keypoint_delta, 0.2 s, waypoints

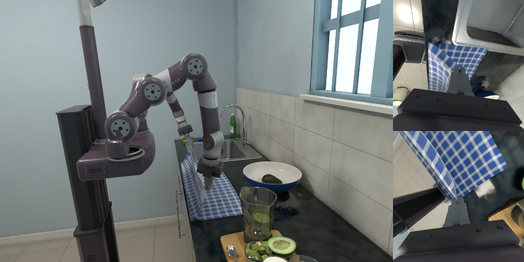R 22 464 926, -12 97 23, 93 19 -30, 2. L -68 465 1557, 31 92 -22, 94 -27 21, 2. Camera 1513, -1 24 97, 100 6 0

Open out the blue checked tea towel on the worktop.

R519512504503501497495499498 L519512501493502500502499502
